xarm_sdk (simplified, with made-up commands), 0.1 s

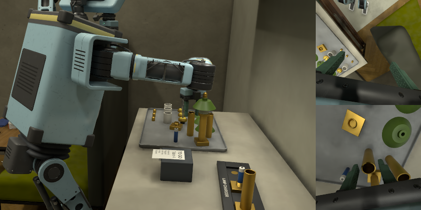R 521 -209 935, 0 0 -100, 96 -29 0, 47. L 353 249 1213, 0 0 -100, 0 100 0, 110. Base. Camera -516 -1195 1382, 62 73 -28, 77 -64 4
right.set_servo_cartesian([521.4, -208.5, 934.8, -179.8, 0.1, 73.3])
right.set_gripper_position(361)
left.set_servo_cartesian([353.4, 248.9, 1212.8, -180.0, 0.0, -180.0])
left.set_gripper_position(850)
base.move(0.0, 0.0, 0.0)

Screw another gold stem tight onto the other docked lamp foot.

right.set_servo_cartesian([521.4, -208.5, 928.8, -179.9, 0.0, 73.3])
left.set_servo_cartesian([353.5, 249.0, 1212.5, -180.0, 0.0, -180.0])
base.move(0.0, 0.2, 0.0)
